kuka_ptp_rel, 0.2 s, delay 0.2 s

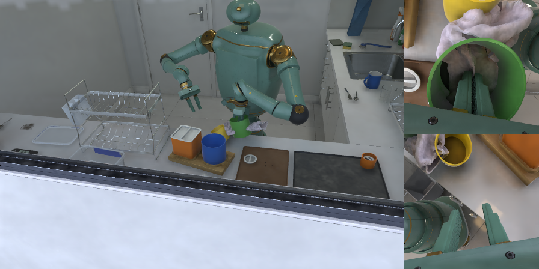R joints 53 55 -64 133 93 -75 12, 347 -101 140, 10 56 -82, 99 -17 0, 32. L joints 52 45 -66 139 114 -134 66, 290 168 112, 0 0 -100, -93 -38 0, 3. Torso joints 377. Base. Camera 1330 998 994, -55 -60 -57, -70 71 -7

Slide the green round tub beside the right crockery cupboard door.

L: PTP_REL {A1 -2.23, A2 0.66, A3 0.55, A4 -0.13, A5 -2.50, A6 0.96, A7 -1.96}
L: GRIP(0.0)
